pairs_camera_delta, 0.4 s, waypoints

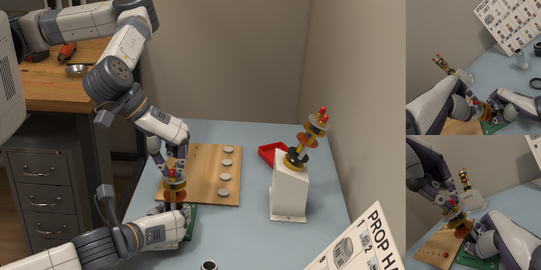R -60 160 949, 15 -15 98, 99 -4 -16, 8, tips 22 30 124, 17 63 125, 6 43 72, -10 40 65, -21 39 58. L -62 72 886, 6 85 52, -99 0 13, 1, tips 16 -35 125, 16 -57 126, 6 -45 63, -10 -43 56, -22 -42 51. Base. Camera 1475, 1 -87 -50

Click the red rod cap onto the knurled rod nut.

R: position x=+0 y=+11 z=+7 rotation rx=-0.5 ry=-1.0 rz=+0.9 grip=+1 thumb thumb_x=-7 thumb_y=-1 thumb_z=+0 index index_x=-2 index_y=+0 index_z=+0 middle middle_x=+1 middle_y=+0 middle_z=-1 ring ring_x=+0 ring_y=+0 ring_z=+0 little little_x=+0 little_y=+0 little_z=+0 | L: position x=+2 y=+3 z=+1 rotation rx=+0.1 ry=-0.1 rz=+0.2 grip=+10 thumb thumb_x=+0 thumb_y=+6 thumb_z=-1 index index_x=+0 index_y=-8 index_z=-1 middle middle_x=+0 middle_y=+1 middle_z=+3 ring ring_x=+0 ring_y=+1 ring_z=+4 little little_x=+0 little_y=+1 little_z=+3 | base forward=+0 left=+0 turn_left=+0.0
